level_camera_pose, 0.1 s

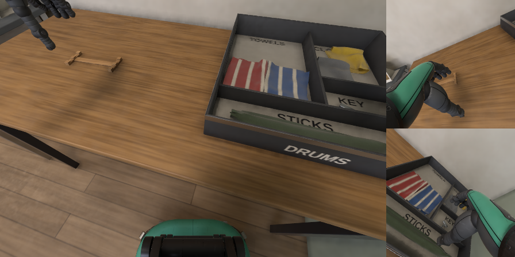R 348 121 228, 2 99 14, 15 -14 98, 90, tips 15 -6 124, 21 100 126, 4 99 125, -12 99 121, -28 99 105. L -282 152 358, 18 98 13, 0 13 -99, 90, tips 14 6 125, 21 -99 125, 4 -99 125, -13 -100 121, -28 -99 105. Base. Head 0 43. Camera 384, 0 84 55, 100 0 0
R587530307502599514515486598090t500500500i500500500m500500500r500500500l500500500 L429538339518598513500513401090t500500500i500500500m500500500r500500500l500500500 B500500500 E500500

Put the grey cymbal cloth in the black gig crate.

done
